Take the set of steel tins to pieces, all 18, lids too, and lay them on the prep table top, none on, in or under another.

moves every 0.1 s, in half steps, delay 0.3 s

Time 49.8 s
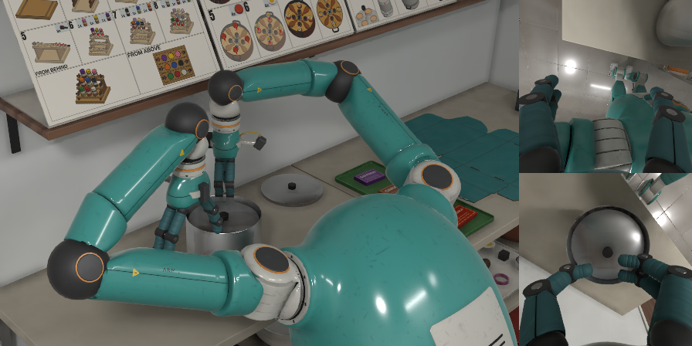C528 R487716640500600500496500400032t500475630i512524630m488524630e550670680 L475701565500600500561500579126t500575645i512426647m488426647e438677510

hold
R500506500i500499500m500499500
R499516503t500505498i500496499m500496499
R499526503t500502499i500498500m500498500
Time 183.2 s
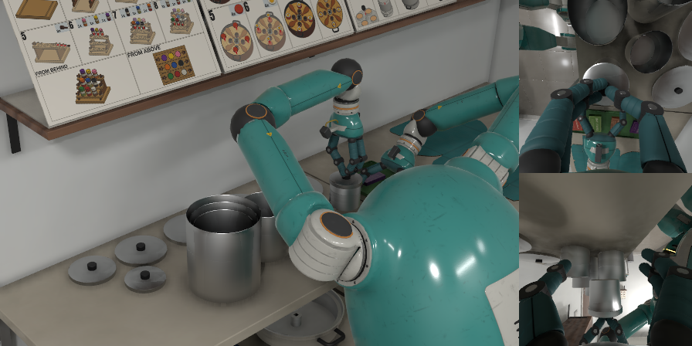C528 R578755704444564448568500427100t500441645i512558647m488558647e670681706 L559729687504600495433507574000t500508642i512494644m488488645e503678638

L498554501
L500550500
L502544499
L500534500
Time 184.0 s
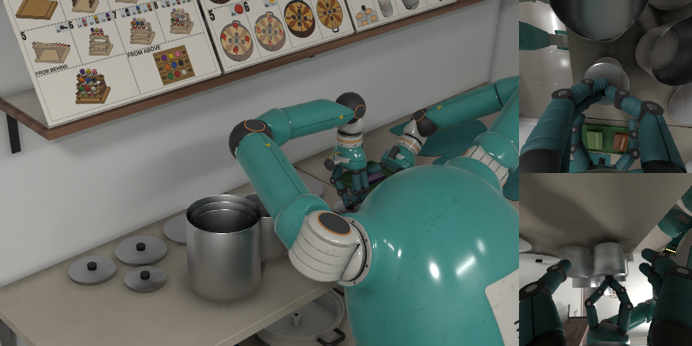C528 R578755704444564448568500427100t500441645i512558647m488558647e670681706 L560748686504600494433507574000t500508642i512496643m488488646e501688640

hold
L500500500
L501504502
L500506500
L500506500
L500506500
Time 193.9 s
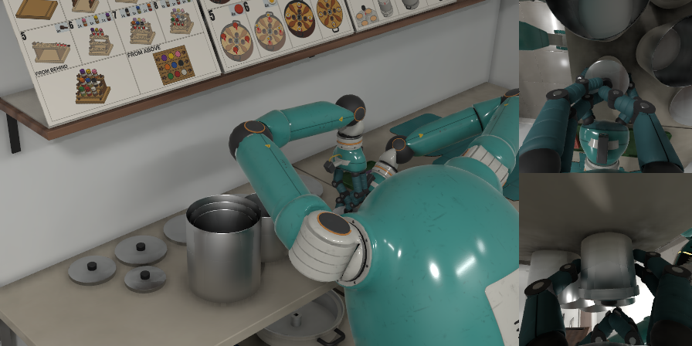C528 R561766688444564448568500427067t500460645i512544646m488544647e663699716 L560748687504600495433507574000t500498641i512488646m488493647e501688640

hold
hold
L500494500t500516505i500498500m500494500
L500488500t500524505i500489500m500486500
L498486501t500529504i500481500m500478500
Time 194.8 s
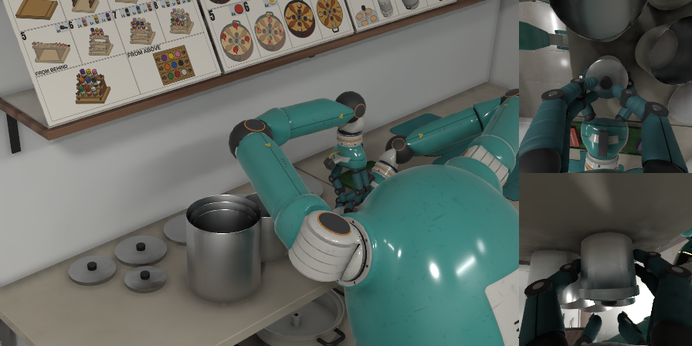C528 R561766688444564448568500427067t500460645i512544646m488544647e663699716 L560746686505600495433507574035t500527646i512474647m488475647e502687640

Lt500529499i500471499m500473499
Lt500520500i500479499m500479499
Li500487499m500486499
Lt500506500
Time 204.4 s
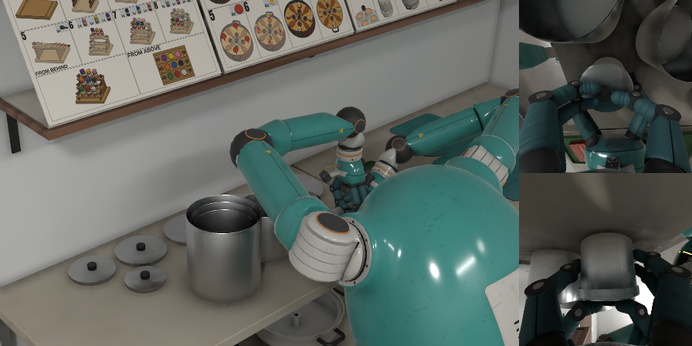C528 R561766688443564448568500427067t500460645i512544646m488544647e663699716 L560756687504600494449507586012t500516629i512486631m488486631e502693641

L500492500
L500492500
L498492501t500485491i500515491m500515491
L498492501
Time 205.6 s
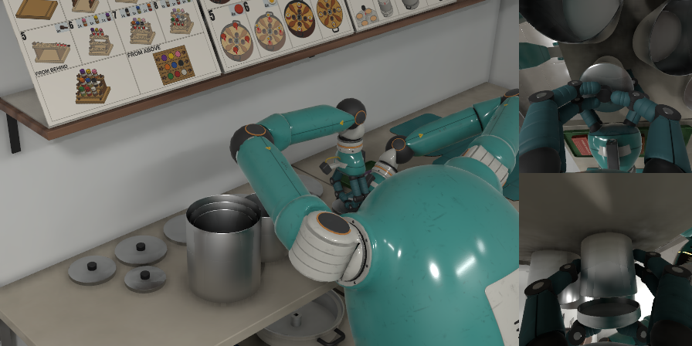C528 R561766688444564448568500427068t500459645i512545647m488545647e663699716 L560749687504600494449507586012t500516629i512486631m488486631e502689640

R501500502t500490500i500508500m500507500 L458436464500498500500
R509496507t500490500i500506500m500506500 L445448454500496500500
R515492514i500502500m500503500 L436458450498496501500
R526488524t500497500 L432464447
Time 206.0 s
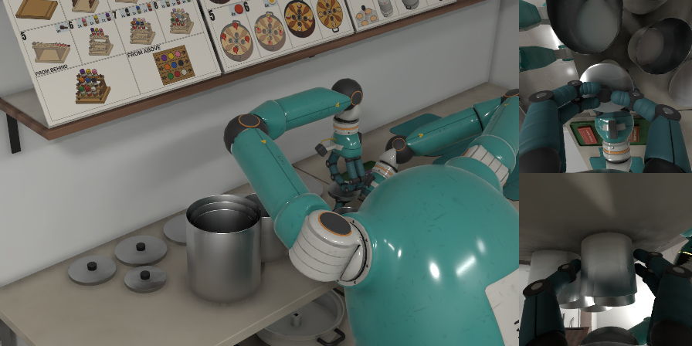C528 R561766688444564448568500427077t500455645i512549647m488548647e663699716 L554735682504600495449507586012t500516629i512486631m488486631e496681636

R535484532 L432466447498498501500
R540480539 L432468447500496500500
R539480547 L429472447
R529480553 L429478447497496499500
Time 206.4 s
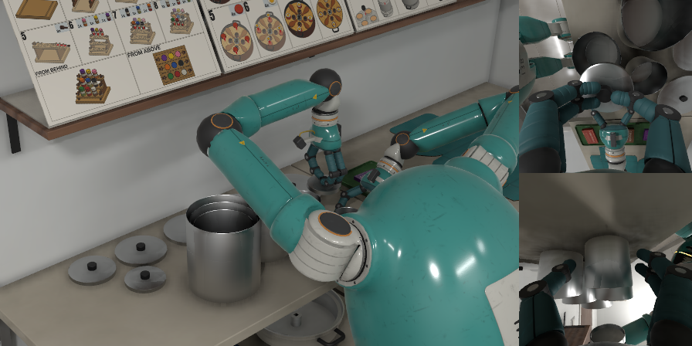C528 R566764693443564448568500427087t500448645i512552647m488552647e666693713 L540726671503600495447506585012t500516629i512486631m488486631e483677624

R515482561 L426482446
R498488564 L426490446498496501500
R484492563 L426496446
R475494564 L425498444498498501500
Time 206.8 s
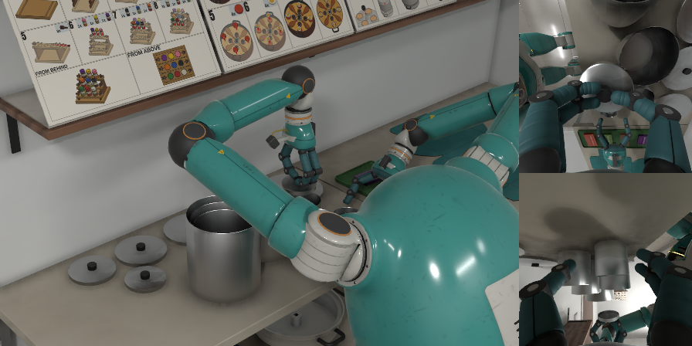C528 R573759705443564448568500427087t500448645i512552647m488552647e668688711 L524721659504600495445507583012t500516629i512486631m488486631e470676609

R474494562 L425498447500496500500e466504415
R475492556 L425498447
R478494550 L424500445498496501500
R483496538 L424500445
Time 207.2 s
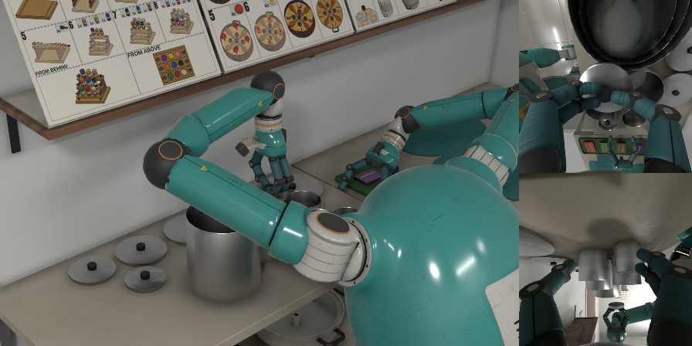C528 R568758719444564447568500427087t500448645i512552647m488552647e664697715 L508720647504600495442506581012t500516629i512486631m488486631e462678591

R488498528 L424500445498496501500
R495498515 L426498446
L426500446500498500500
L426500446500496500500e504502421
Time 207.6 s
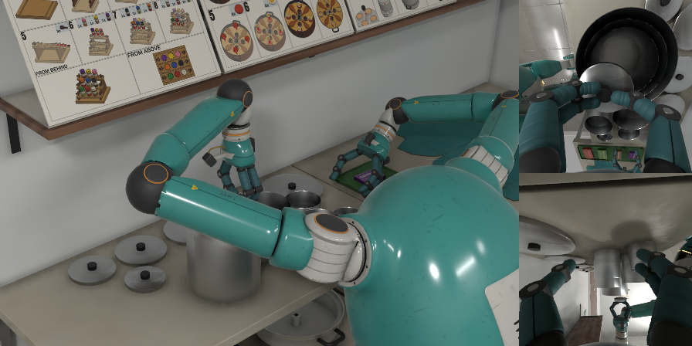C528 R565757727444564447568500427087t500448645i512552647m488552647e659702719 L491720635504600495440507580012t500516629i512486631m488486631e457680573

L426500446
L424498445498496501500
L423502448
L423514452500496500500
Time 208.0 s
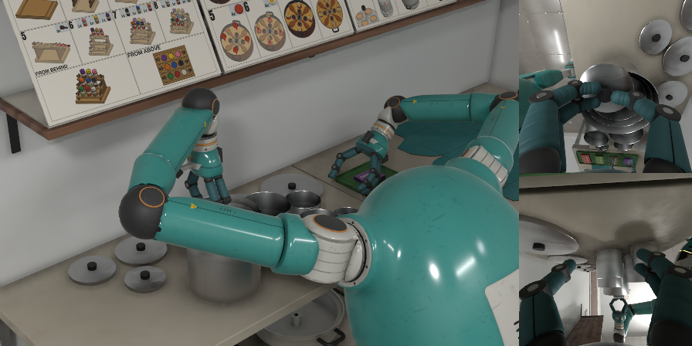C528 R564757728444564448568500427087t500448645i512552647m488552647e659703719 L475720623504600495438507579012t500516629i512486631m488486631e458682555

L424530459500496500500t500486492i500515490m500515490
L434550474498496501500
L440564489
L445574498501496502500
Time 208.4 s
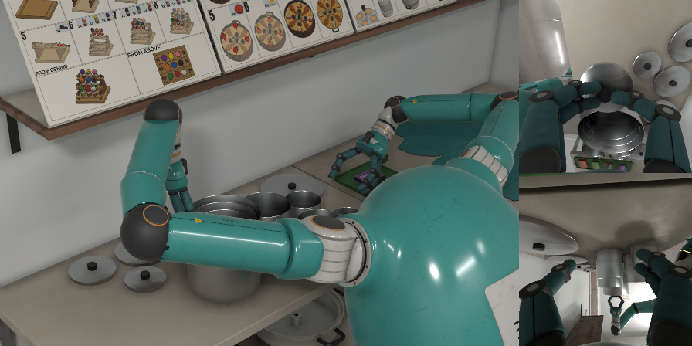C528 R564757728444564448568500427087t500448645i512552647m488552647e659702719 L458723612505600495436507577012t500516629i512486631m488486631e460683543

L448578498501496502500e496512498
L450576502
R500502500 L448574507501496502500
L442570516
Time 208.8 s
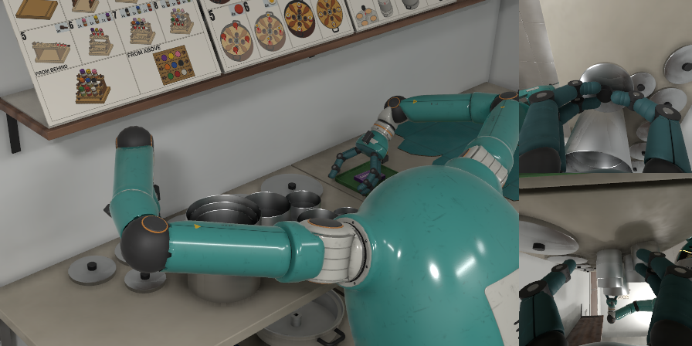C528 R564757728444564448568500427087t500448645i512552647m488552647e659702719 L446739610505600494434508575012t500516629i512486631m488487631e460687541

L437558528
L435550539e481526558
L436544545
L449548539
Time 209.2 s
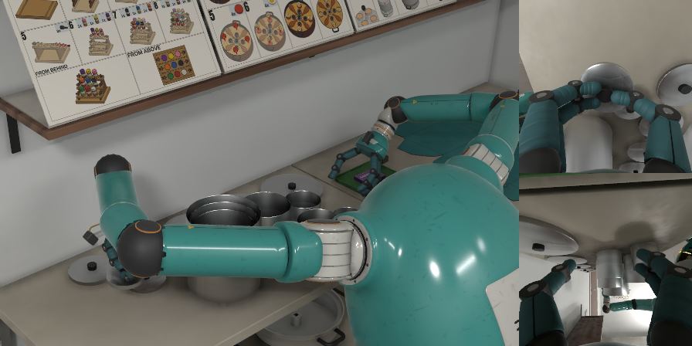C528 R564757728444564448568500427087t500448645i512552647m488552647e659702719 L433754614505600495433507574012t500516629i512486631m488487631e457692547

L469556526
L484546512
L495536503
L500520500
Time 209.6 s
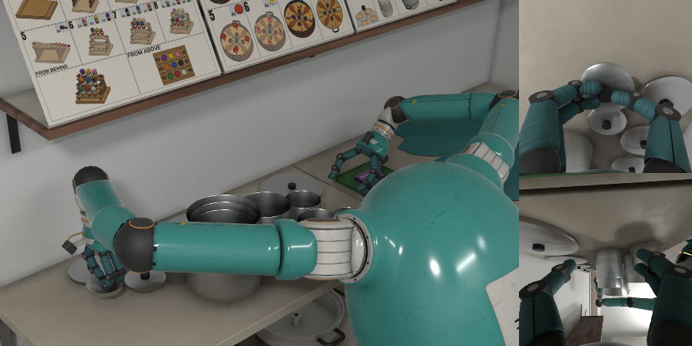C528 R564757728444564448568500427087t500448645i512552647m488552647e658702719 L422765622505600494433507574012t500516629i512486630m488487631e454699559

L500506500
hold
hold
L500500500
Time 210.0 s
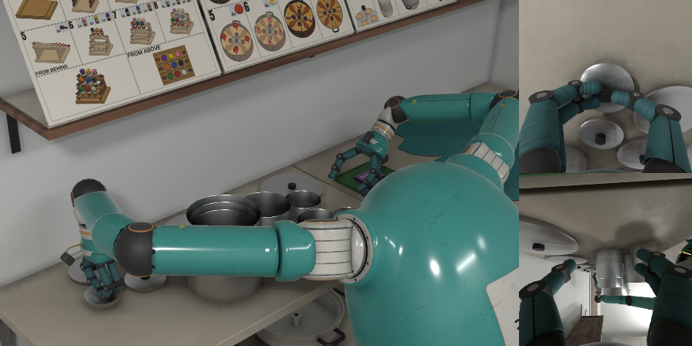C528 R564757728444564448568500427087t500448645i512552647m488552647e659702719 L421770622504600495433507574012t500516629i512486630m488487631e454701560

L500504500
L502506499
L502508499
L500508500
L500508500
L500508500
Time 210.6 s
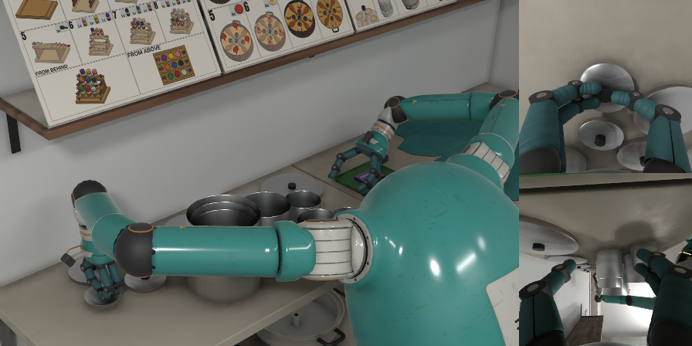C528 R564757728444564448568500427087t500448645i512552647m488552647e659702719 L422771622504600495433507574012t500516629i512486630m488487631e454701560

L500508500
L500500500
hold
hold
hold
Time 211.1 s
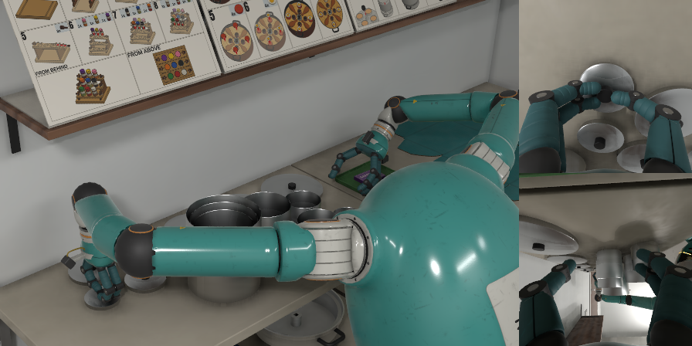C528 R565757728444564448568500427087t500448645i512552647m488552647e659702719 L421772622504600495433507574012t500516629i512486630m488487630e454702560

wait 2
Lt500492497i500508496m500508496
Lt500501500i500501500m500501500
Lt500502500i500499500m500499500
Lt500503500i500497500m500497500
Lt500503500i500495500m500495500
Lt500506500i500492500m500492500
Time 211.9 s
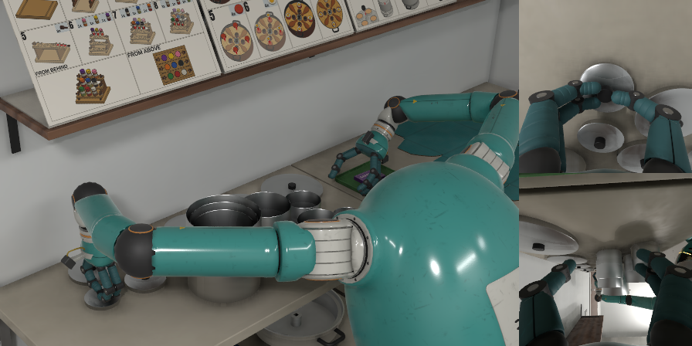C528 R564757728444564448568500427087t500448645i512552647m488552647e659702719 L421772622504600495433507574014t500517629i512486631m488486631e454702560

Li500494500
Lt500503500
hold
hold
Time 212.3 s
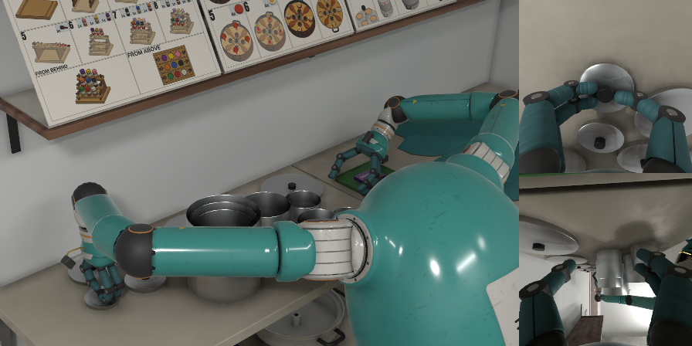C528 R564757728444564448568500427087t500448645i512552647m488552647e659702719 L421772622504600495433507574026t500522629i512479631m488480631e454702560

L500498500
L502496499
L502486499
L500474500
L498460501
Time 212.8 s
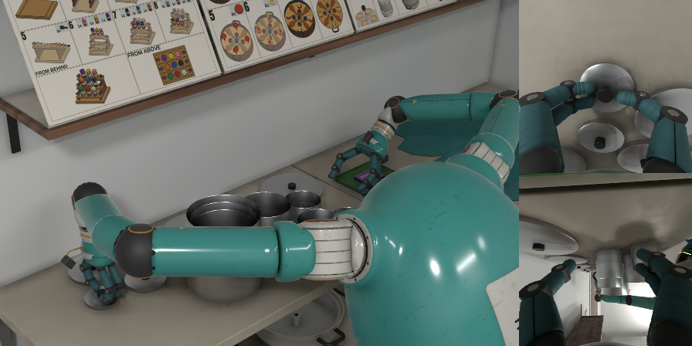C528 R564757728444564448568500427087t500448645i512552647m488552647e659702719 L422772622504600495433507574028t500523629i512478631m488478631e454702560

L498448501
L500454500
L502478499
hold
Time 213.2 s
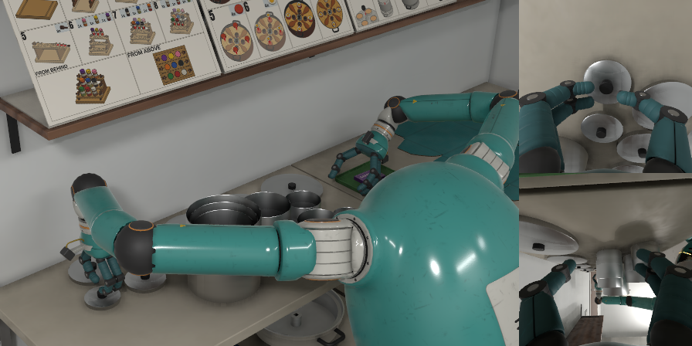C528 R564757728444564448568500427087t500448645i512552647m488552647e659702719 L421764622504600495433507574028t500523629i512478631m488478631e454699559

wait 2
Lt500506507i500494506m500494506
Lt500521516i500478515m500478515
Lt500535517i500460516m500460516
Lt500541511i500455510m500456510
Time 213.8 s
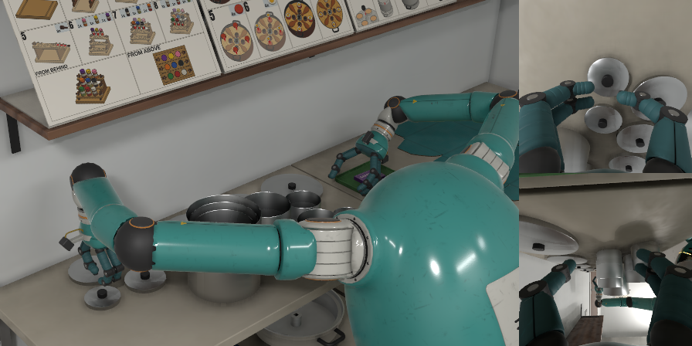C528 R564757728444564448568500427087t500448645i512552647m488552647e659702719 L422761622504600495433507574028t500523629i512478631m488478631e454698559

hold
Lt500520498m500484498
Li500495499m500495499
hold
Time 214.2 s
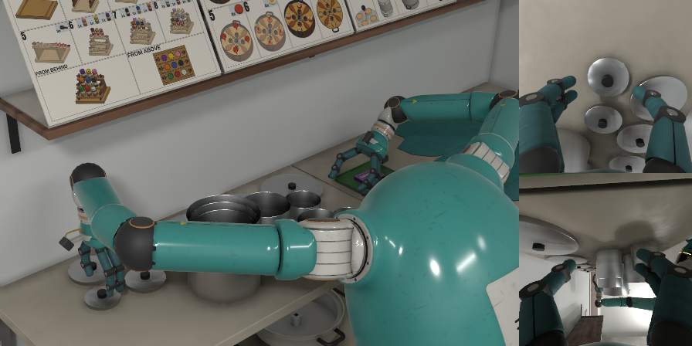C528 R564757728444564448568500427087t500448645i512552647m488552647e659702719 L422761622504600495433507574109t500562648i512436648m488436648e454698559

L502498499t500497500i500504500m500504500
L511490491t500488500i500512500m500512500
L525480483t500488500
L541468471t500490499i500510499m500510499
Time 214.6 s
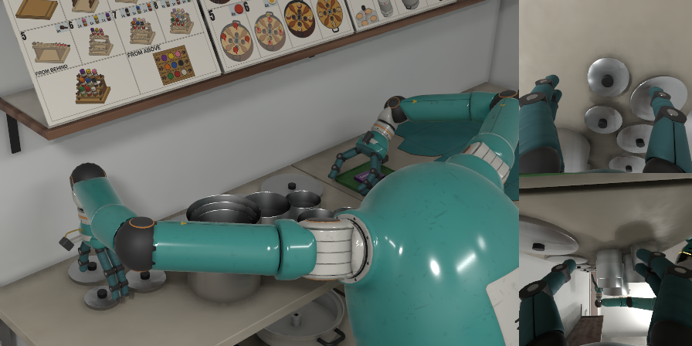C528 R564757728444564448568500427087t500448645i512552647m488552647e659702719 L422761622504600495433507574126t500575646i512427647m488426647e454698559

L552458462499500498500t500493499i500510499m500510499
L561444462t500494500i500511500m500511500
L568434469t500495500i500512500m500512500
L568426481t500494500i500512500m500513500
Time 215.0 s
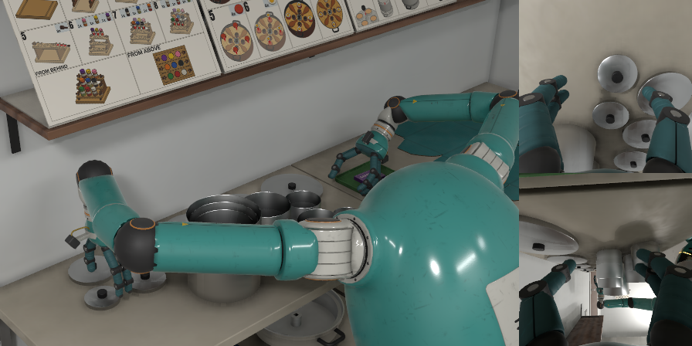C528 R564757728444564448568500427087t500448645i512552647m488552647e659702719 L428755617504600495433507574104t500561646i512440647m488440647e456693550

L563422493t500493500i500512500m500512500
L562418503t500492500i500512500m500512500
L565418508t500491500i500512500m500512500
L568422513t500491500i500512500m500512500
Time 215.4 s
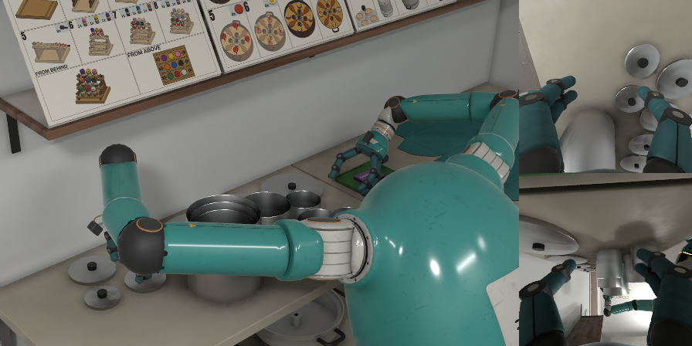C528 R564757728444564448568500427087t500448645i512552647m488552647e659702719 L443741611504600495433507574083t500555646i512454647m488454646e459687542

L573430522t500491500i500512500m500512500e497478527
L579450535499504498500t500491500i500512500m500512500
L583470546499506498500t500489500i500512500m500512500
L584488555499508498500t500488500i500505500m500505500
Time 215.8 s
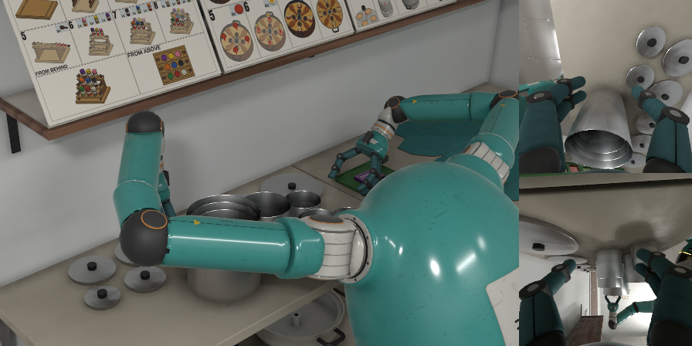C528 R564757728444564448568500427087t500448645i512552647m488552647e658702719 L457723614504600495433507574060t500545646i512467647m488468647e459682545

L584498560500508500500t500488500i500505500m500505500
L584502564500508500500t500488500
L583500562501508497500t500497499i500504499m500504499
L583500562501508497500t500489496i500511497m500511497e506490589
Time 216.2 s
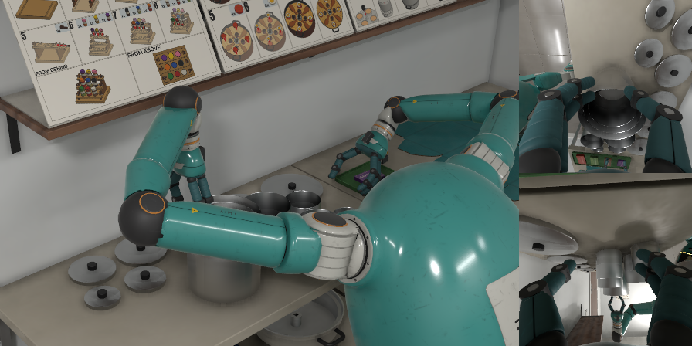C528 R564757728444564448568500427087t500448645i512552647m488552647e659702719 L475718624504600494436507577037t500532646i512478647m488479647e457681560

L585500561502508499500t500497500i500501500m500501500
L585502561500508500500t500488497i500507498m500506498
L583504562500508500500t500501502i500495502m500495502
L583502562502508499500t500501501i500496501m500496501
